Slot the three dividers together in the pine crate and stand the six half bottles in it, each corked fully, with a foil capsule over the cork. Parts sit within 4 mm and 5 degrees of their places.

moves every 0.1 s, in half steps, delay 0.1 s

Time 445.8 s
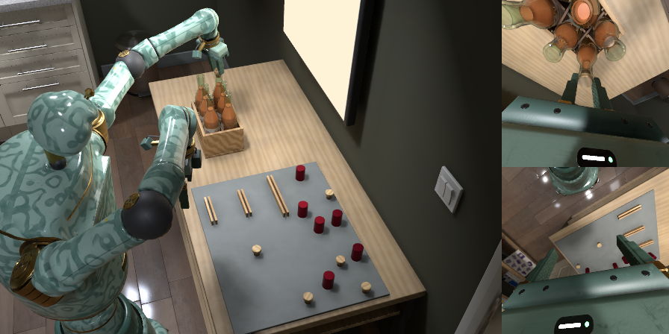C544 R455745488501600498497502600110e447687416 L467769658514598511426502567026e400733612

hold
hold
hold
hold
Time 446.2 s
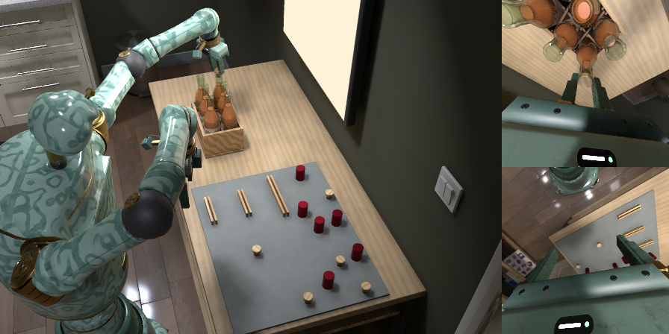C544 R455745488501600498497502600110e447687416 L468769659514598512426502567026e400733612

L498500500498500502520
hold
L500500498
L500490498
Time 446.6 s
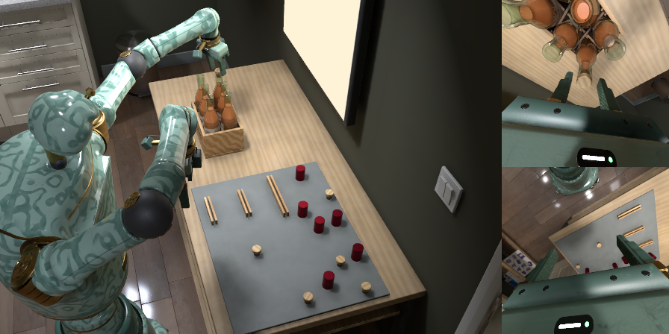C544 R455745488501600498497502600110e447687416 L467770659513599511426502567046e401733612

L500476498
L510466486
L525462471
L542470450502502500500
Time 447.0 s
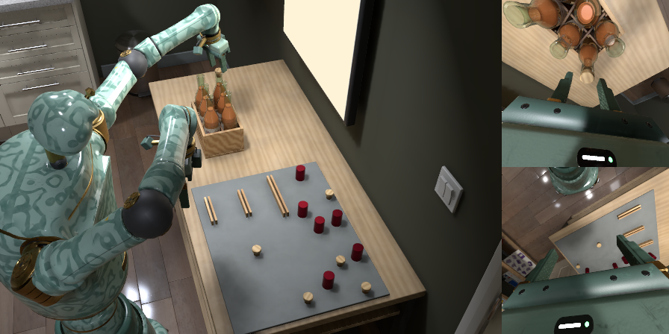C544 R455745488501600498497502600110e447687416 L469764657513599511426502567046e402732612

L555482431502506500500
L561496420502510498500
L562508414502510498500
L560518412502512498500
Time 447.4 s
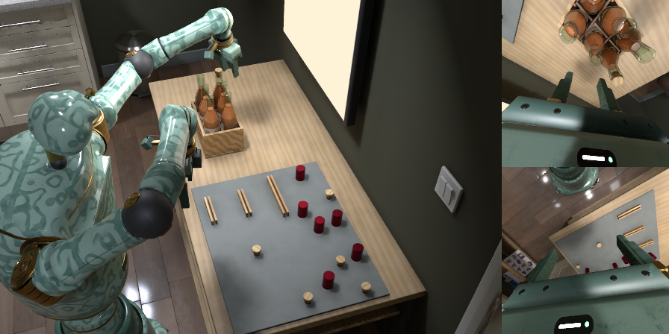C544 R455745488501600498497502600110e447687416 L481762642514598512429502571046e407732610

L555522411502514498500
L552524412501512496500
L551528410501512496506
L553534409502512498500
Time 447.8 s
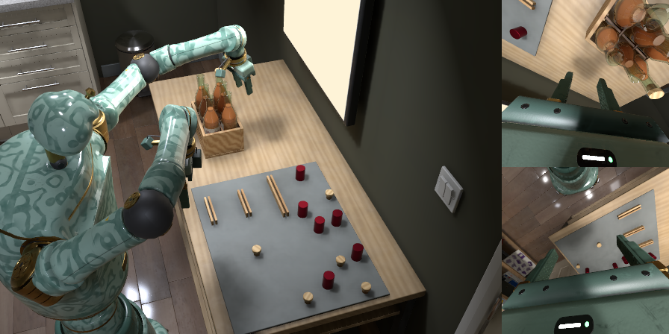C544 R455745488501600498497502600110e447687416 L493767623517598512436502577047e412734608

L553534411502514498500
L552532412501514496500
L549532410501512496500e537506479
L547534410501512496500e544510474
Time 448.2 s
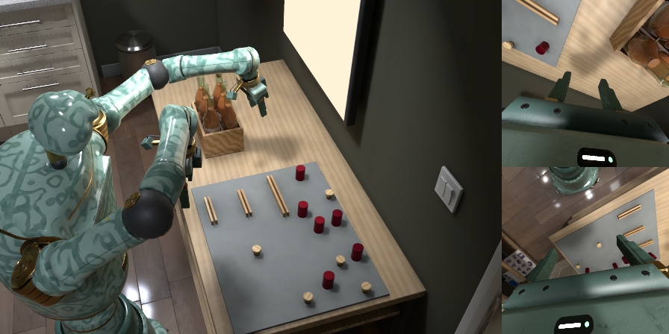C544 R455745488501600498497502600110e447687416 L504774603521597512444502583052e420737605

L547534410501512496500e545518470
L545536409501512496500e543518468
L543538409501512496500
L543538409501514496500
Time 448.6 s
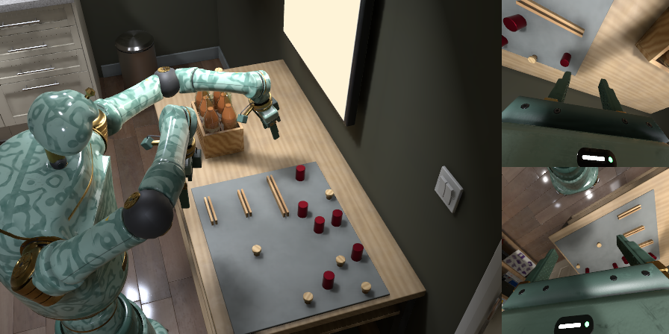C544 R455745488501600498497502600110e447687416 L514782584524596512451502587052e429739598

L543540411501514496500
L544542413501512496500
L544542413501512496500
L544542413501512496500
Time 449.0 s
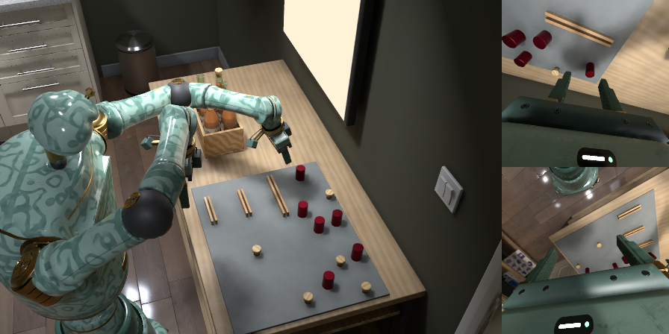C544 R455745488501600498497502600110e447687416 L524791564527596510460502592052e440744588

L546546415501512496500
L545550419501510496500
L539552424499508496500
L530550442499506496500
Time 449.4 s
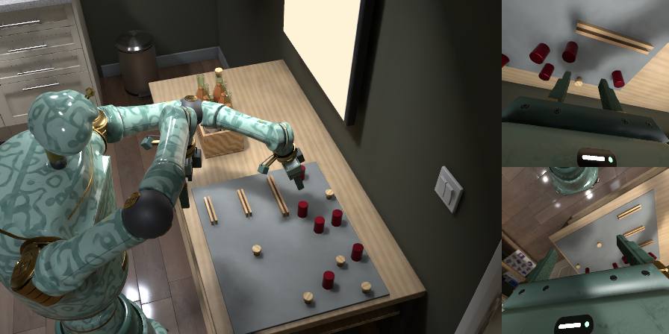C544 R455745488501600498497502600110e447687416 L534802546530595509467502594052e449750574

L522546462
L513540481
L505528495
L500516500
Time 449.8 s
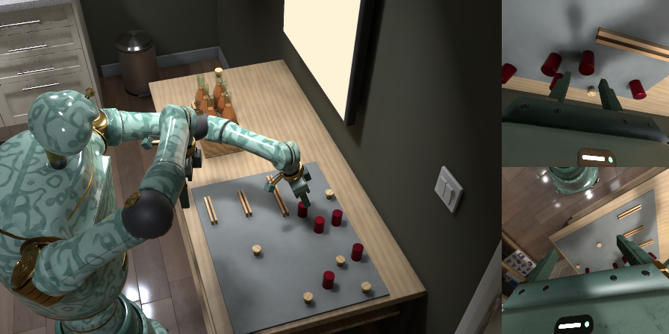C544 R455745488501600498497502600110e447687416 L538811539531595508469502595052e453754563

hold
hold
L498502502
L498512502502500498500
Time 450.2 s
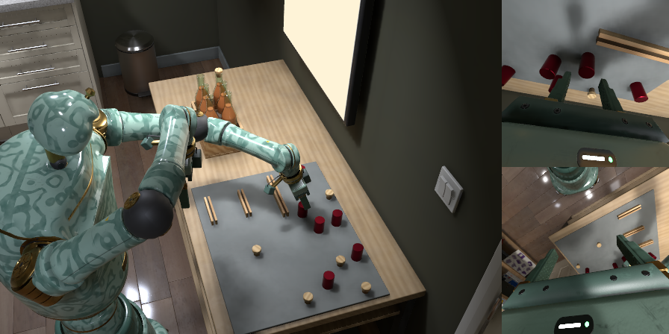C544 R455745488501600498497502600110e447687416 L538813539531595508469502595052e453755563

L498522502
L498530500
L500532500
L500526500
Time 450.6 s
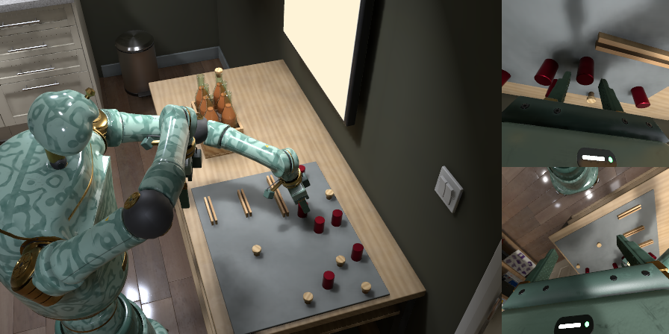C544 R455745488501600498497502600110e447687416 L538818539532594509469502595052e452758562

L500518500500500498500
L500510500
hold
hold
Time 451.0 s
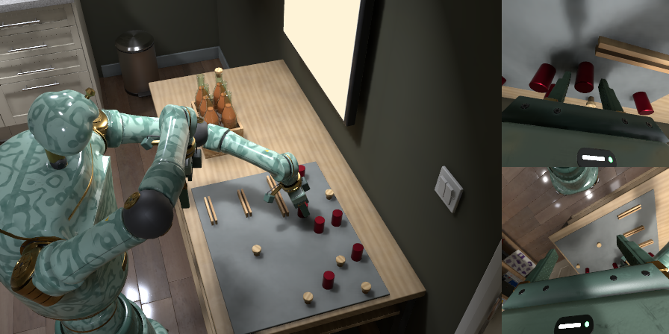C544 R455745488501600498497502600110e447687416 L538822539533594508469502595052e452760561

L498498500500500500460
L498498500500500500460
L500498500500500500468
hold
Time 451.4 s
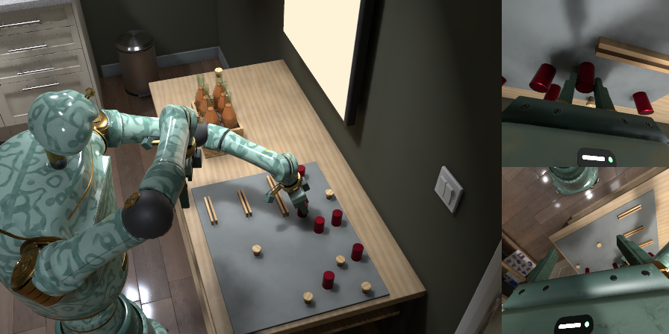C544 R455745488501600498497502600110e447687416 L538822539533594508469502595032e452760561

L500496498
L498484500
L497468507
L488448522e493472540
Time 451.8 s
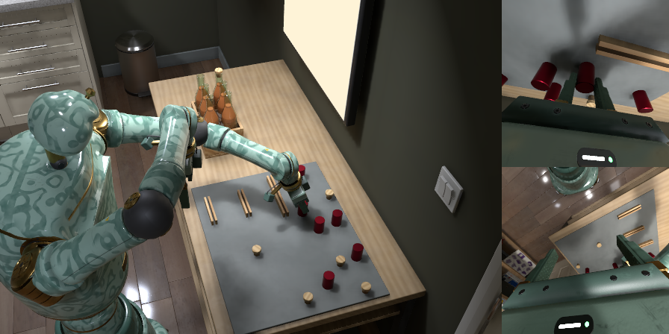C544 R455745488501600498497502600110e447687416 L538820539533594508469502595032e452759562

L475436541
L464432563
L461434578
L458440587
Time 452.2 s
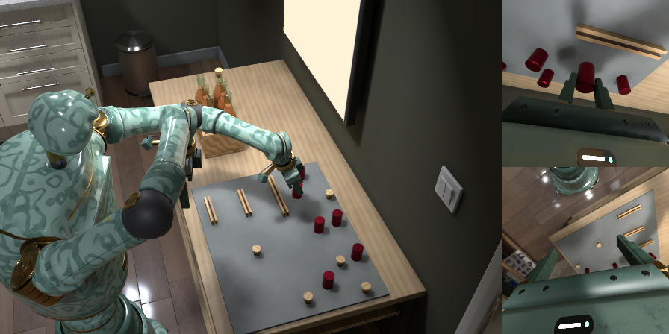C544 R455745488501600498497502600110e447687416 L532806549533594508469502595032e448753574

L457444591
L455446591
L455448591
L455450591
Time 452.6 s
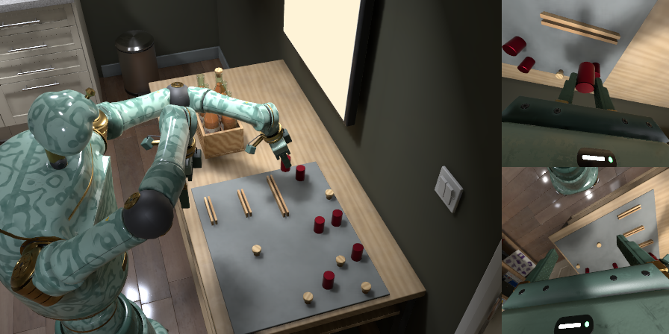C544 R455745488501600498497502600110e447687416 L523795568533594508470502595032e438748589

L457448591
L457446593
L455444593
L455448593
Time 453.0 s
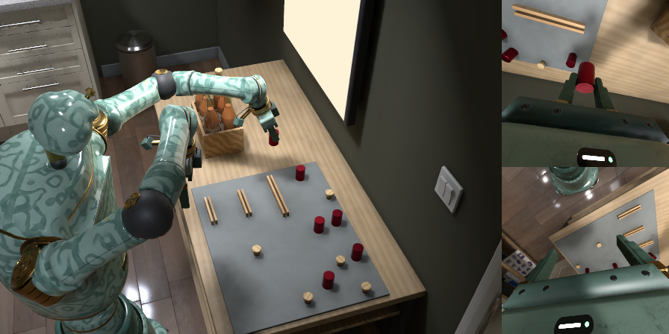C544 R455745488501600498497502600110e447687416 L514784588533594508470502595032e426743600

L455450591
L455452589
L452454588
L450456588
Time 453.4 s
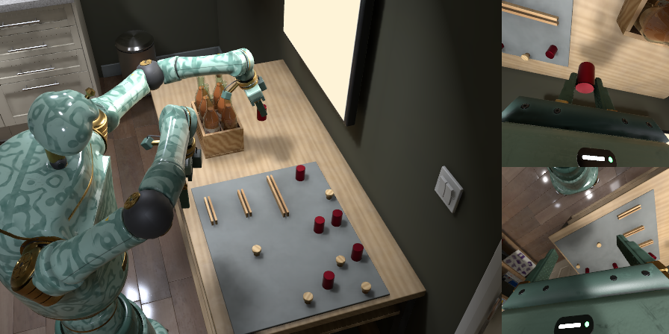C544 R455745488501600498497502600110e447687416 L505773608533594508470502595032e415738607

L447454591
L445454591
L445456589
L442458587
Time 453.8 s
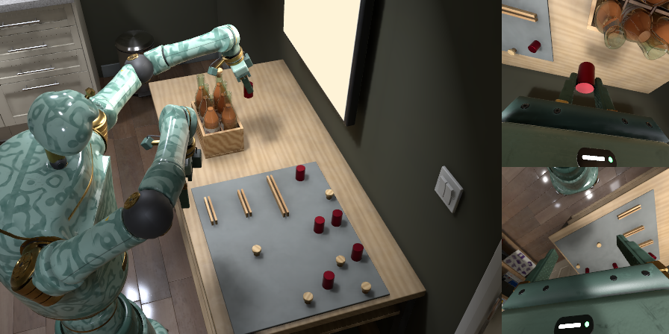C544 R455745488501600498497502600110e447687416 L493764627533594508470503595032e407735610

L438458588
L436462586
L435466582
L439476572
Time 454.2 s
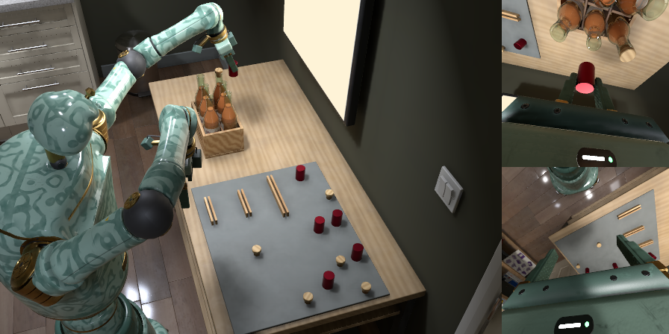C544 R455745488501600498497502600110e447687416 L480755646533594508470503595032e401733612

L442486561
L455502542
L468516524
L482524511
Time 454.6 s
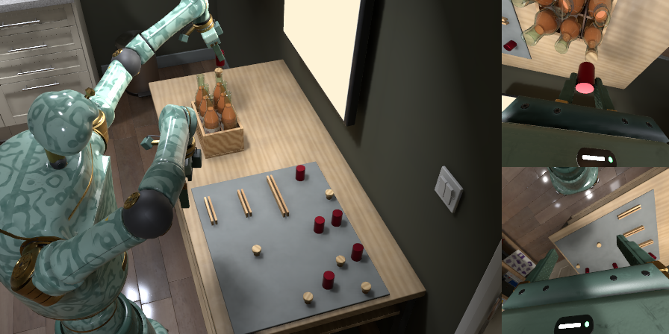C544 R455745488501600498497502600110e447687416 L469754657533594508469502595032e397731613

L492524503
L498514500
hold
hold
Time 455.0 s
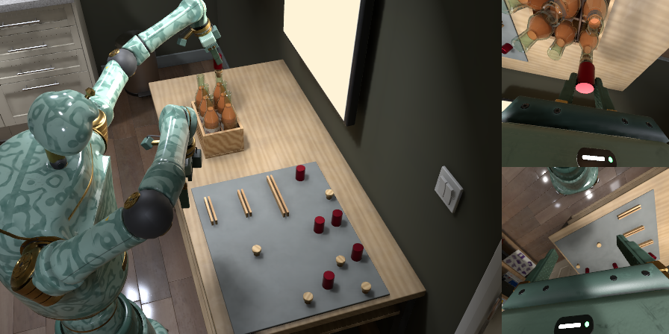C544 R455745488501600498497502600110e447687416 L467758658533594508469502595032e393732613

hold
L502502498
L503508495
L501510496
L500508498
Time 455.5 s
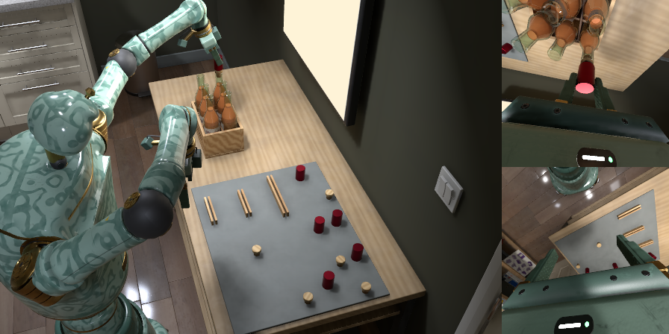C544 R455745488501600498497502600110e447687416 L468759658533594509469502595032e393732613

L500508498
L500508498
L500506500
hold
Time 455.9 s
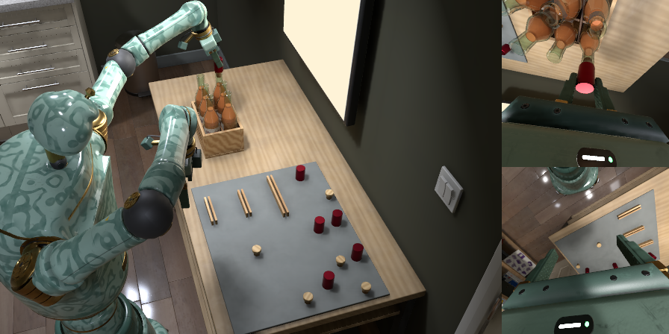C544 R455745488501600498497502600110e447687416 L468761658533594508469502595032e392732613

hold
L500498498
L500500498
L500508500
L500518500
L500526500
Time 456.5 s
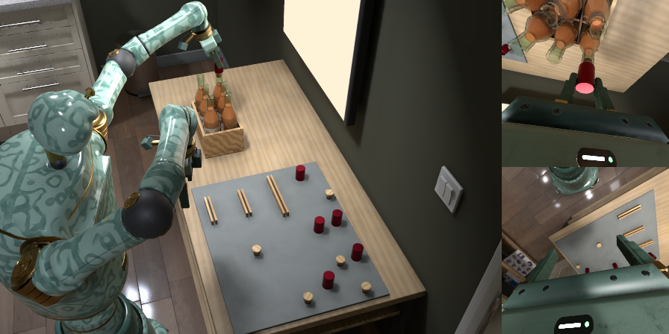C544 R455745488501600498497502600110e447687416 L468762658533594508469502595032e392733613

L500532500
L498532500
L498530498
L498522498
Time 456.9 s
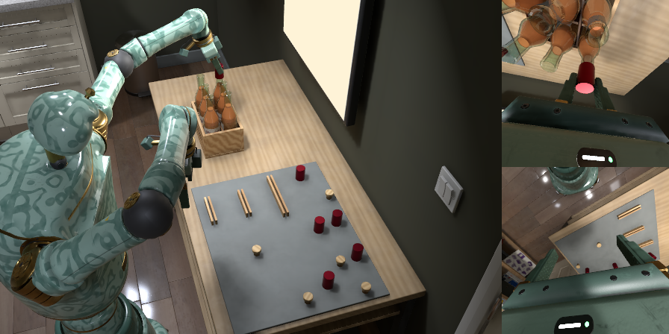C544 R455745488501600498497502600110e447687416 L468769658532594508469502595032e390733614

L498514500500500500520
hold
L500500500
hold
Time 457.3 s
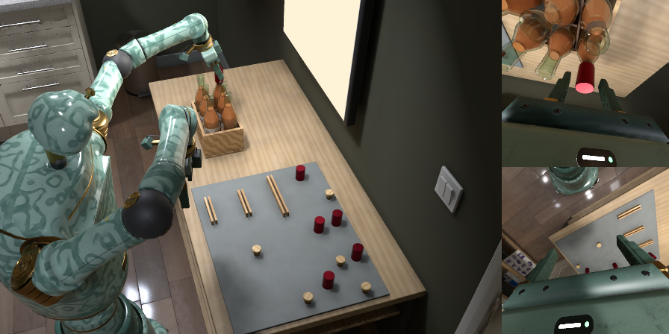C544 R455745488501600498497502600110e447687416 L468772658533594508469502595052e389733614

hold
L500490498
L500478498
L500464498
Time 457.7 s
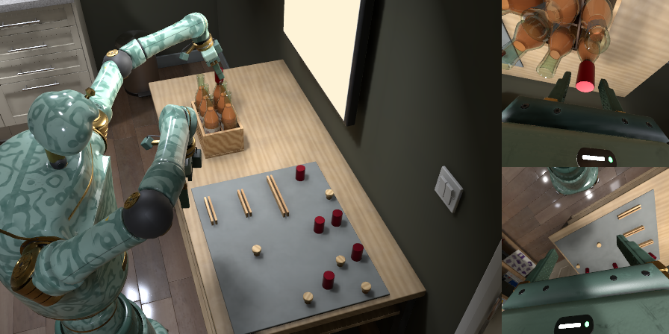C544 R455745488501600498497502600110e447687416 L468771658533594508469502595052e389733614

L500456498
L500456498
L500460500
L500470500
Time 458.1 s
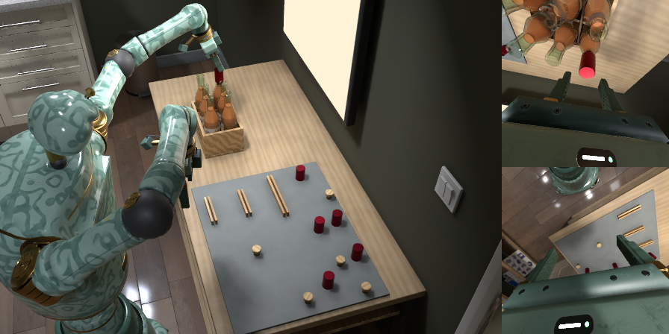C544 R455745488501600498497502600110e447687416 L468762658533594508469502595052e391733614

L500480500
L498490500
hold
hold
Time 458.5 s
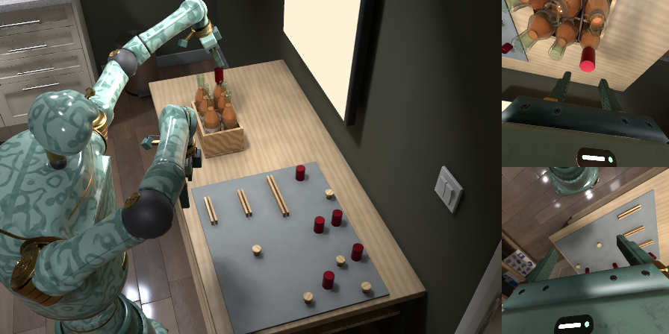C544 R455745488501600498497502600110e447687416 L468759658533594508469502595052e393732613

hold
B501499497
B506496489
B512491478
L505498495 B517487467
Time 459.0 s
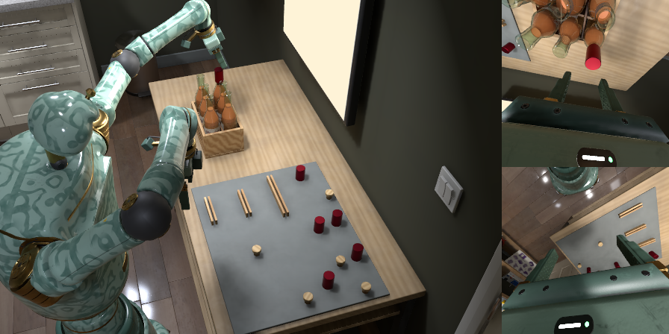C544 R457745486501600498499502600110e448687414 L473759655533594508471502596052e396732612

B521483458
B523481454
B524481453
B522482455
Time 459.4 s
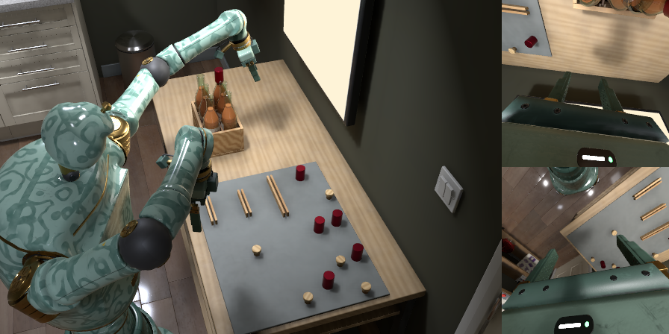C544 R467745466501600498511502599110e449687399 L505759632534594503484502599052e421732601

B519484461
B515488470
B510493481
hold
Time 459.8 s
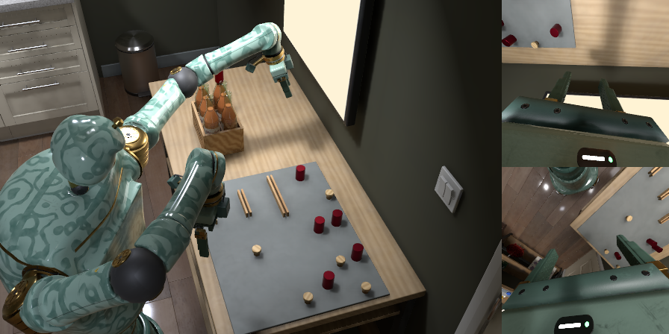C544 R473745450500600498522502598110e447687383 L528759610533594500494502600052e443732587

hold
hold
hold
hold
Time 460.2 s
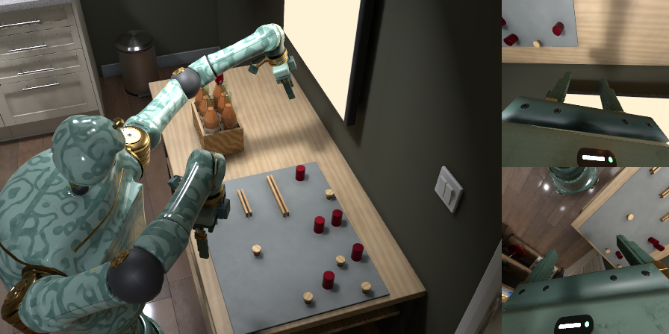C544 R473745449500600498522502597110e447687381 L529759610534594500495502600052e446732586

hold
hold
hold
hold
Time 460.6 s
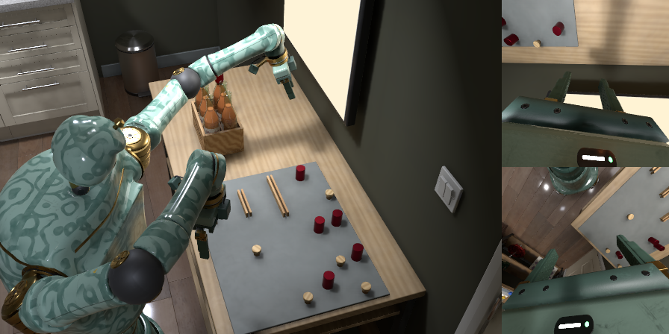C544 R473745449500600498522502597110e447687381 L529759610534594500495502600052e446732586

L503510493
L507522484
L517532469500498500500
L526540451500494500500
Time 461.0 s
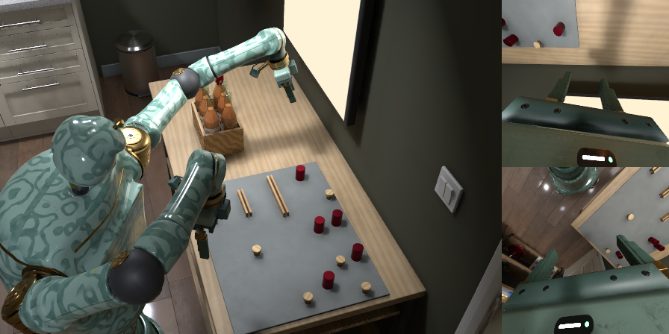C544 R473745449500600498522502597110e447687381 L531762608534594500494502600052e445733586

L535550435500492500500
L538556426500492500500
L540558426500490500500
L542560426500490500494
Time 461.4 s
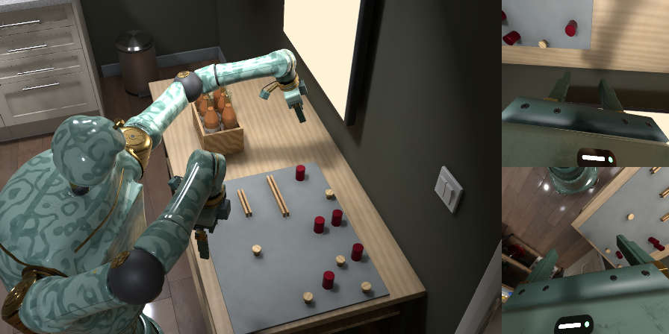C544 R473745449500600498522502597110e447687381 L538773594533594502488501599052e447735585

L542562428500490498500
L544566425498490498500
L542564426498490500500
L540562428500490500500
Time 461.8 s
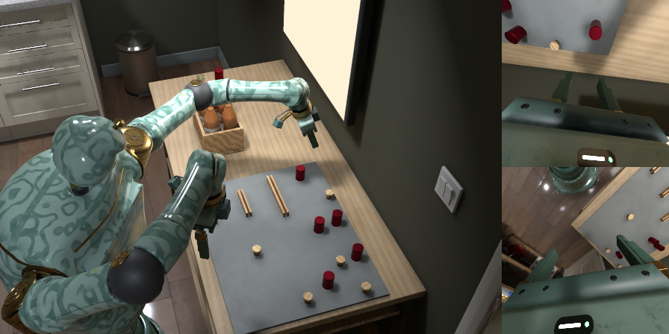C544 R473745449500600498522502597110e447687381 L548787578533594504481502598046e455740581

L539564430500490500500
L537566433500490498500
L536568439500490498500
L530568450502492500500
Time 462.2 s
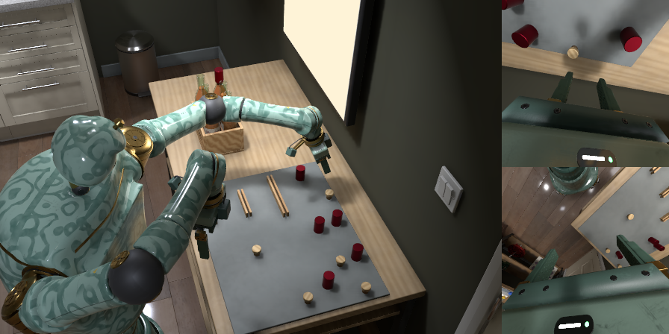C544 R473745449500600498522502597110e447687381 L557802563533594507473503596046e465747573

L520560466502494500500
L511552482e515516479
L503540493500500498500
L500524498
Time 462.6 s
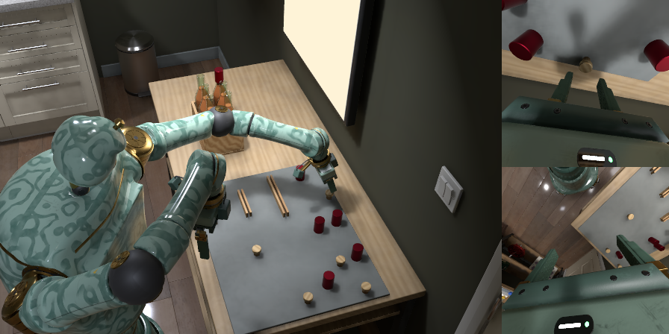C544 R473745449500600498522502597110e447687381 L561815557532594509469502595046e471753565

L498510500
L500502500
hold
hold
L498506498
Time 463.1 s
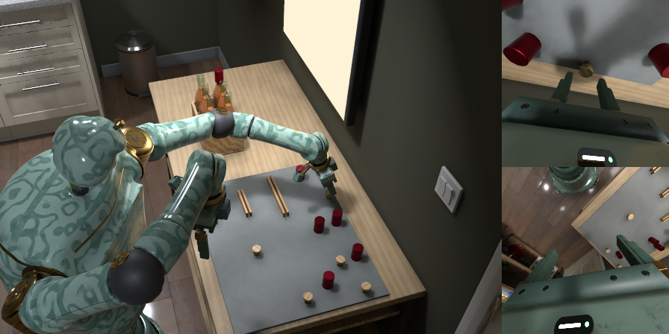C544 R473745449500600498522502597110e447687381 L561817556533594508470502595046e471754565

L498516498
L498522498
L498522498
L500516498
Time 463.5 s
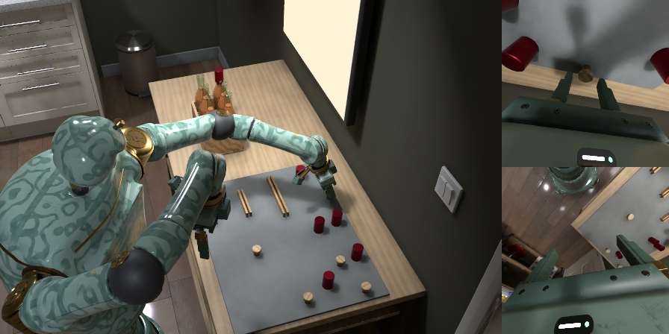C544 R473745449500600498522502597110e447687381 L561821556533594508470502595046e472755564

L500510500
L498504500
hold
hold
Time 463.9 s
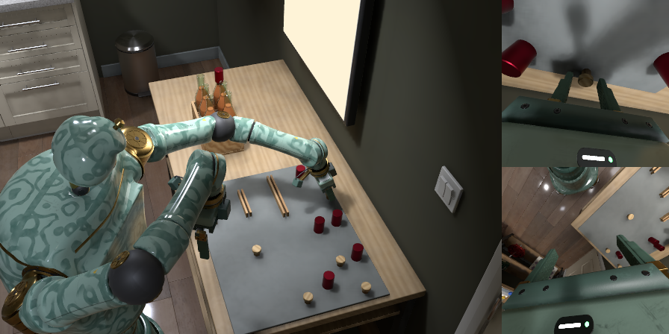C544 R473745449500600498522502597110e447687381 L561823556533594508470502595046e472756563

L500500500500500500460
L500500500500500500460
L500498500498500500465
L498498500
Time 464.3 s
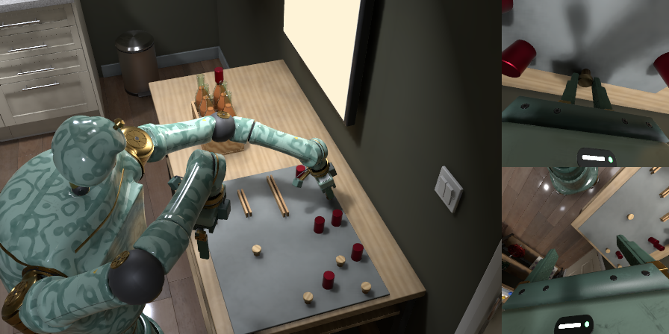C544 R473745449500600498522502597110e447687381 L561823556533594508470502595026e472756563

L498496500
L498484500
L494466503
L483450519
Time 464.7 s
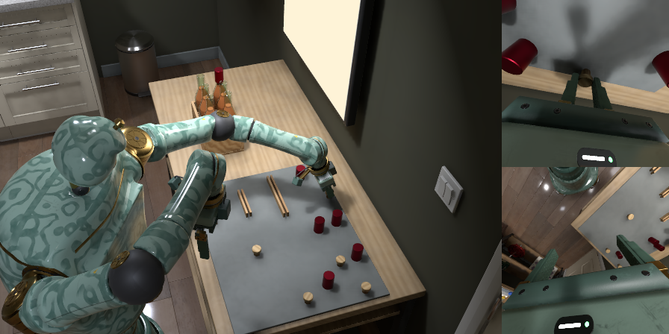C544 R473745449500600498522502597110e447687381 L560821556533594508470503595026e471756564

L470438536
L456436552
L446438564
L439440570
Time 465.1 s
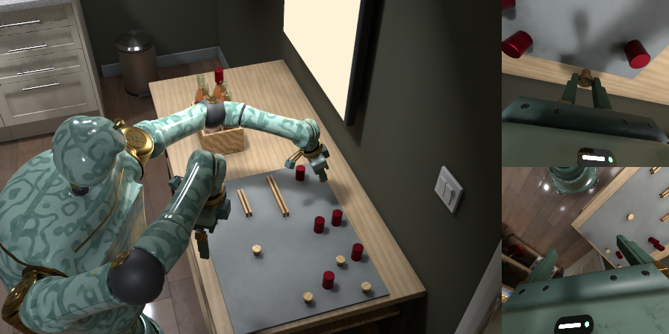C544 R473745449500600498522502597110e447687381 L553808565533594508470503595026e465750573

L434440573
L433442571
L431442571
L431446569
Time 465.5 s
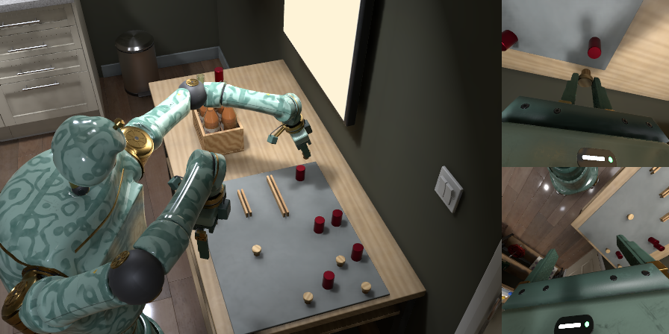C544 R473745449500600498522502597110e447687381 L540796580533594508470503595026e450741584

L429450571
L429450569
L429448569
L429450569
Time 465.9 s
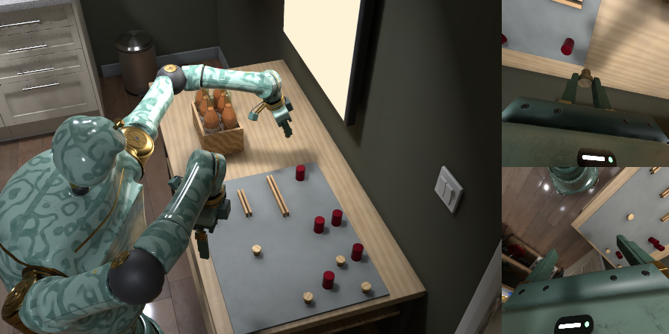C544 R473745449500600498522502597110e447687381 L525785595533594508470503595026e435731590

L429452567e434474507
L425450568e436480505
L424450564
L422448566
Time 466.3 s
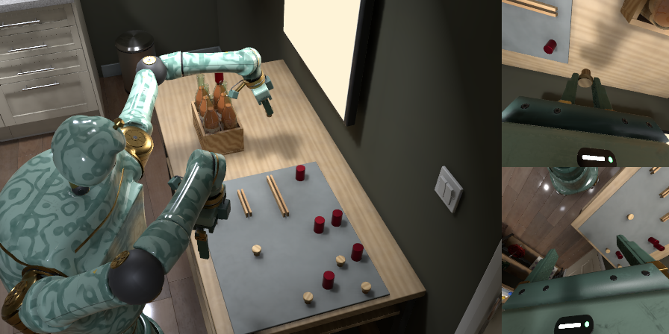C544 R473745449500600498522502597110e447687381 L509774610533594508470503595026e420725591

L421446569
L421450569
L424454566
L424458566e467496496
